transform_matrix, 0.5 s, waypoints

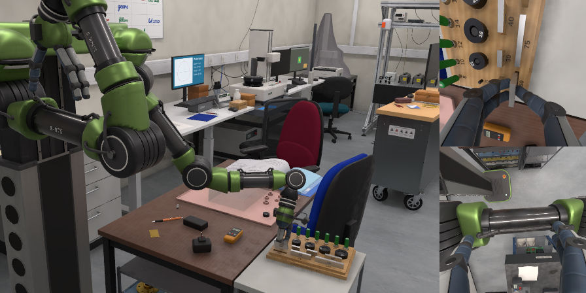R 251 -228 1431, 0 0 -100, 100 0 0, 126, tips 0 -75 146, 12 74 147, -12 74 147. L 546 474 813, -7 17 -98, 4 -98 -17, 3, tips 0 11 145, 12 -10 146, -12 -10 146. Base. Camera 978 -837 1586, -45 84 -29, 88 48 3
right matrix: 0.000 1.000 -0.001 0.251 1.000 0.000 -0.002 -0.228 -0.002 -0.001 -1.000 1.431; gripper: 0.126; thumb: 0.000 -0.075 0.146; index: 0.012 0.074 0.147; middle: -0.012 0.074 0.147
left matrix: 0.997 0.042 -0.070 0.546 0.053 -0.984 0.168 0.474 -0.062 -0.171 -0.983 0.813; gripper: 0.003; thumb: 0.000 0.011 0.145; index: 0.012 -0.010 0.146; middle: -0.012 -0.010 0.146
base: 0.000 0.000 0.000

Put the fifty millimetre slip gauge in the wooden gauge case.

right matrix: 0.000 1.000 -0.004 0.252 1.000 0.000 -0.002 -0.228 -0.002 -0.004 -1.000 1.431
left matrix: 0.997 0.042 -0.069 0.545 0.053 -0.984 0.169 0.474 -0.061 -0.172 -0.983 0.806; gripper: 0.000; thumb: 0.000 -0.007 0.136; index: 0.012 0.007 0.139; middle: -0.012 0.007 0.138
